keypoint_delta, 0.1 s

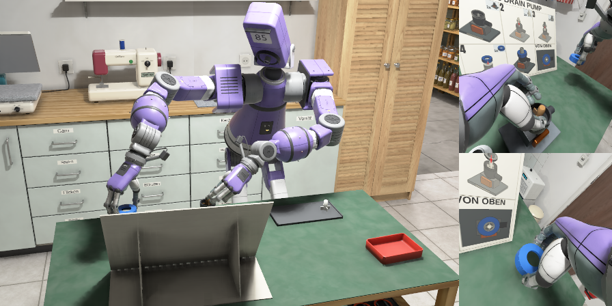R -293 692 1226, 0 100 0, -64 0 -77, 52, tips 16 13 125, 24 81 125, 6 79 125, -10 43 56. L -43 714 1369, -72 69 11, 14 0 99, 32, tips 15 -22 125, 24 -69 126, 6 -68 125, -10 -40 66. Base. Camera 1650, 1 38 92, 100 -2 0

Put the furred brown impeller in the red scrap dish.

R500500500490500489510500512t500513499i500494499m500494498r500500500 L491509502499500492501499505t500496500i500506500m500505500r500500500
